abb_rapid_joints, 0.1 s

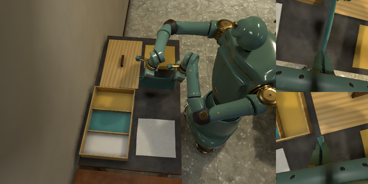R joints 102 24 -80 87 111 -120 121, 619 -121 935, 29 -10 -95, -33 -94 0, 5. L joints 90 2 -70 107 111 -137 125, 466 -67 934, 35 -12 -93, -33 -94 0, 4. Torso joints 212. Base. Camera 816 563 1958, -12 -50 -86, -97 23 0
T_ROB_R: MoveAbsJ [102.5,23.7,-79.7,87.3,110.6,-119.5,120.7], vmax, fine, tool0;
T_ROB_R: g_MoveTo 4.5;
T_ROB_L: MoveAbsJ [90.2,2.4,-70.1,106.8,110.7,-136.8,125.2], vmax, fine, tool0;
T_ROB_L: g_MoveTo 4.4;
Set_torso [211.9];
Set_base [0.0,0.0,0.0];

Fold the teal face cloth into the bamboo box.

T_ROB_R: MoveAbsJ [103.3,25.4,-78.6,85.8,111.5,-120.1,117.6], vmax, fine, tool0;
T_ROB_R: g_MoveTo 2.3;
T_ROB_L: MoveAbsJ [91.3,-1.5,-68.7,101.2,110.4,-137.5,123.4], vmax, fine, tool0;
T_ROB_L: g_MoveTo 1.5;
